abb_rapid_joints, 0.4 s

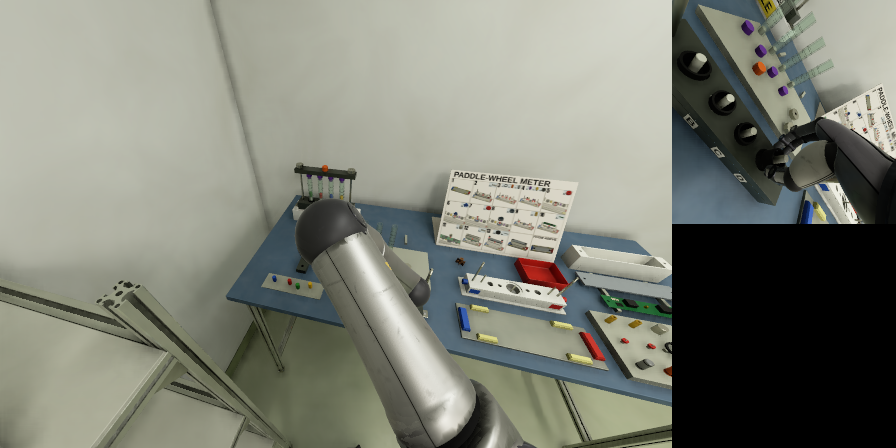R joints 120 -13 -38 128 -22 31 55, 381 -374 914, -11 -14 -99, 79 -61 0, 20, tips 12 23 104, 19 55 105, 5 56 105, -9 36 47. Torso joints 826. Base. Head -24 40. Camera 129 -36 1509, 70 -31 -64, -41 -91 0
MoveAbsJ [120.0,-12.7,-38.4,127.9,-22.0,30.5,54.5], vmax, fine, tool0;
g_MoveTo 19.9;
Set_thumb [11.7,22.9,104.2];
Set_index [19.4,54.8,105.0];
Set_middle [4.8,56.0,104.9];
Set_ring [-8.5,35.8,47.1];
Set_torso [826.3];
Set_base [0.0,0.0,0.0];
Set_head [-24.1,39.9];

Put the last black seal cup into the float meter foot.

MoveAbsJ [118.3,-12.8,-38.1,127.0,-20.7,30.8,54.5], vmax, fine, tool0;
g_MoveTo 5.0;
Set_thumb [13.6,45.8,96.2];
Set_index [17.9,43.0,101.3];
Set_middle [4.6,44.1,100.1];
Set_ring [-8.5,35.9,47.0];
Set_base [0.1,0.1,0.0];
